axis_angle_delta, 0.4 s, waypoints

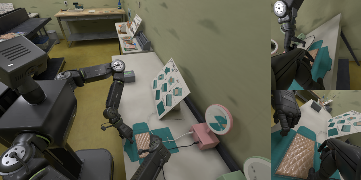R 535 -70 49, -6 4 -100, 19 98 2, 32, tips 13 9 91, 13 70 91, 5 37 63, -8 34 56, -18 33 50. L 399 -21 26, 11 -13 -99, -76 63 -16, 32, tips 13 -9 91, 13 -70 92, 5 -36 63, -8 -34 55, -18 -33 50. Base. Camera 429 -382 759, 5 74 -67, 100 -6 0

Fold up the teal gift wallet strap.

right position: 0.2 1.2 -1.0; rotation: -0.03 -0.06 1.00 11.2; gripper: 3.2; thumb: 0.0 0.0 0.0; index: 0.0 0.0 0.0; middle: 0.0 -0.1 0.0; ring: 0.0 0.0 0.0; little: 0.0 0.0 0.1
left position: -0.7 -1.8 -1.2; rotation: 0.08 -0.20 -0.98 7.8; thumb: 0.0 0.0 0.0; index: 0.0 0.0 0.0; middle: 0.0 0.0 0.0; ring: 0.0 0.0 0.0; little: 0.0 -0.1 0.0
base: 0.0 0.0 0.0
